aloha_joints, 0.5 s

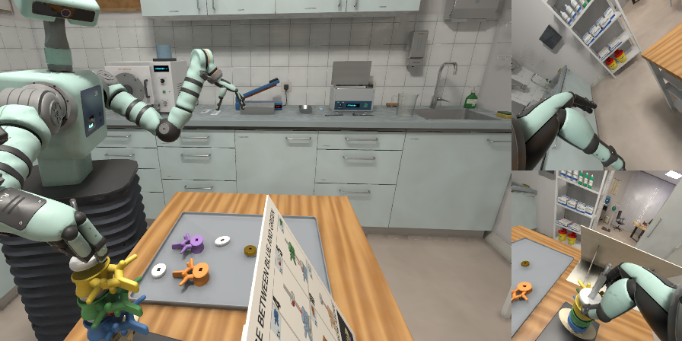R joints 1 59 71 84 120 -137 51, 268 -668 1085, 15 38 -91, 90 -43 -2, 16, tips 13 20 105, 13 60 105, 6 37 57. L joints 64 -14 25 108 43 -160 55, 535 167 1109, 0 0 -100, -100 0 0, 81, tips 13 10 103, 18 -89 104, 3 -90 105. Torso joints 271. Base. Camera 417 -988 1305, 17 91 -37, 98 -19 -1
[1.124, -0.250, 0.430, 1.880, 0.753, -2.790, 0.959, 1.00, 0.013, 0.010, 0.103, 0.018, -0.089, 0.104, 0.003, -0.090, 0.105, 0.012, 1.034, 1.240, 1.461, 2.100, -2.396, 0.882, 0.19, 0.013, 0.020, 0.105, 0.013, 0.060, 0.105, 0.006, 0.037, 0.057, 0.271, 0.000, 0.000, 0.000]

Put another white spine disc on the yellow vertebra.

[1.123, -0.250, 0.430, 1.880, 0.753, -2.789, 0.959, 1.00, 0.013, 0.010, 0.103, 0.018, -0.089, 0.104, 0.003, -0.090, 0.105, 0.015, 1.009, 1.240, 1.469, 2.080, -2.389, 0.862, 0.01, 0.013, 0.024, 0.104, 0.013, 0.055, 0.105, 0.006, 0.037, 0.057, 0.271, 0.000, 0.000, 0.000]
